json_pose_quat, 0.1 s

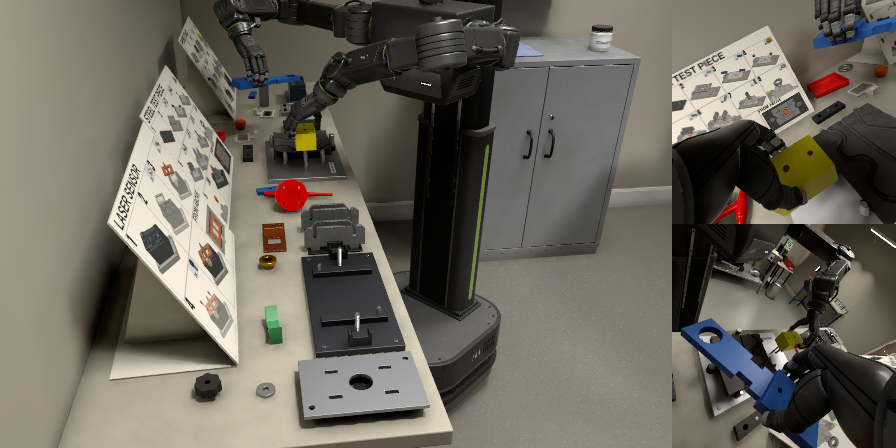R 337 -362 202, 0 0 -100, 14 99 0, 44, tips 13 10 105, 18 67 105, 3 67 105, -11 67 103, -22 61 92. L 386 -126 120, -19 -21 -96, -76 65 0, 44, tips 13 -9 105, 17 -65 105, 3 -65 106, -10 -65 102, -23 -64 92. Base. Camera 1404 972 644, -64 -62 -47, -70 72 0
{"right": {"position": [0.337, -0.362, 0.202], "rotation": [0.000, 0.073, 0.997, 0.000], "gripper": 0.044, "thumb": [0.013, 0.010, 0.105], "index": [0.018, 0.067, 0.105], "middle": [0.003, 0.067, 0.105], "ring": [-0.011, 0.067, 0.103], "little": [-0.022, 0.061, 0.092]}, "left": {"position": [0.386, -0.126, 0.120], "rotation": [0.130, 0.414, -0.899, 0.057], "gripper": 0.044, "thumb": [0.013, -0.009, 0.105], "index": [0.017, -0.065, 0.105], "middle": [0.003, -0.065, 0.106], "ring": [-0.010, -0.065, 0.102], "little": [-0.023, -0.064, 0.092]}, "base": [0.000, 0.000, 0.000]}

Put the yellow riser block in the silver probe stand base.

{"right": {"gripper": 0.029, "thumb": [0.014, 0.044, 0.095], "index": [0.017, 0.048, 0.101], "middle": [0.003, 0.056, 0.102], "ring": [-0.010, 0.062, 0.102]}, "left": {"position": [0.386, -0.126, 0.113], "gripper": 0.029, "thumb": [0.014, -0.043, 0.096], "index": [0.017, -0.045, 0.100], "middle": [0.003, -0.054, 0.103], "ring": [-0.010, -0.061, 0.101], "little": [-0.022, -0.064, 0.092]}}
